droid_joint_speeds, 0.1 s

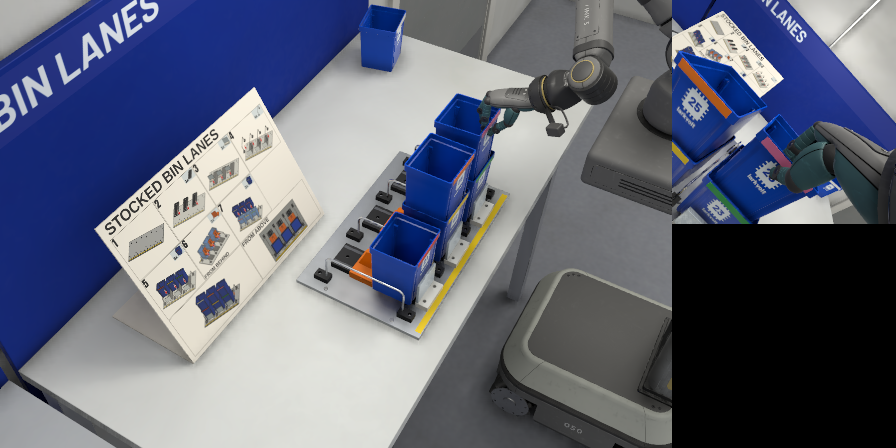R joints 17 56 91 134 -113 90 119, 345 279 227, 27 4 -96, 96 6 28, 0, tips 13 33 103, 17 41 105, 2 41 104. Torso joints 593. Base. Camera 11 1348 1159, 36 -57 -74, -85 -52 -1

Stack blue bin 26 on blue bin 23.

[-0.10, -0.04, -0.13, 0.05, -0.10, 0.04, 0.12, 1.00, 0.000, 0.000, 0.000, 0.000, 0.000, 0.000, 0.000, 0.000, 0.000, 0.000, 0.000, 0.000, 0.00]
